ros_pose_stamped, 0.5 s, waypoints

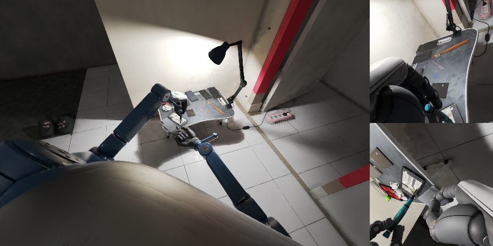R 654 373 364, 31 87 37, 13 35 -93, 0, tips 46 111 135, 41 156 173, 7 57 91, -14 54 83, -31 53 78. L 731 399 393, 3 0 -100, -99 11 -3, 4, tips 22 -55 177, 34 -80 178, 9 -81 177, -14 -61 79, -32 -60 72. Camera 123 39 1115, 57 30 -76, 47 -88 0
right_pose: {position: {x: 0.6536, y: 0.3730, z: 0.3636}, orientation: {x: -0.551, y: 0.096, z: -0.143, w: 0.817}}
right_gripper: {position: 0.0000}
right_thumb: {thumb_x: 0.0464, thumb_y: 0.1108, thumb_z: 0.1345}
right_index: {index_x: 0.0409, index_y: 0.1561, index_z: 0.1728}
right_middle: {middle_x: 0.0075, middle_y: 0.0573, middle_z: 0.0905}
right_ring: {ring_x: -0.0140, ring_y: 0.0536, ring_z: 0.0833}
right_little: {little_x: -0.0312, little_y: 0.0528, little_z: 0.0776}
left_pose: {position: {x: 0.7309, y: 0.3986, z: 0.3926}, orientation: {x: -0.666, y: 0.746, z: -0.010, w: 0.014}}
left_gripper: {position: 0.0045}
left_thumb: {thumb_x: 0.0217, thumb_y: -0.0546, thumb_z: 0.1767}
left_index: {index_x: 0.0344, index_y: -0.0800, index_z: 0.1778}
left_middle: {middle_x: 0.0086, middle_y: -0.0807, middle_z: 0.1775}
left_ring: {ring_x: -0.0142, ring_y: -0.0613, ring_z: 0.0794}
left_little: {little_x: -0.0315, little_y: -0.0598, little_z: 0.0723}

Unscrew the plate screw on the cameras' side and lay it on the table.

right_pose: {position: {x: 0.6537, y: 0.3729, z: 0.3636}, orientation: {x: -0.550, y: 0.096, z: -0.143, w: 0.817}}
right_thumb: {thumb_x: 0.0463, thumb_y: 0.1117, thumb_z: 0.1347}
right_index: {index_x: 0.0409, index_y: 0.1565, index_z: 0.1723}
right_middle: {middle_x: 0.0075, middle_y: 0.0573, middle_z: 0.0904}
right_ring: {ring_x: -0.0141, ring_y: 0.0537, ring_z: 0.0832}
right_little: {little_x: -0.0309, little_y: 0.0529, little_z: 0.0774}
left_pose: {position: {x: 0.7349, y: 0.4024, z: 0.3936}, orientation: {x: -0.328, y: 0.944, z: -0.025, w: 0.000}}
left_gripper: {position: 0.0000}
left_thumb: {thumb_x: 0.0233, thumb_y: -0.0695, thumb_z: 0.1717}
left_index: {index_x: 0.0320, index_y: -0.0726, index_z: 0.1749}
left_middle: {middle_x: 0.0082, middle_y: -0.0730, middle_z: 0.1745}
left_ring: {ring_x: -0.0144, ring_y: -0.0615, ring_z: 0.0791}
left_little: {little_x: -0.0310, little_y: -0.0599, little_z: 0.0724}
